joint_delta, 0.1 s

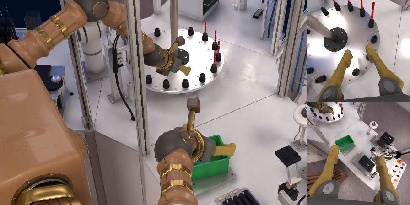R joints 159 58 39 141 78 36 57, 420 -163 1324, 64 43 -64, 53 -85 -3, 100. L joints 112 12 2 82 42 20 147, 652 372 1046, 63 28 -72, 43 -90 3, 38. Torso joints 590. Camera -6 -807 2189, 30 65 -69, 89 -46 -4

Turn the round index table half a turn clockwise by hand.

R500498500499500500500500 L422516568383399508493500
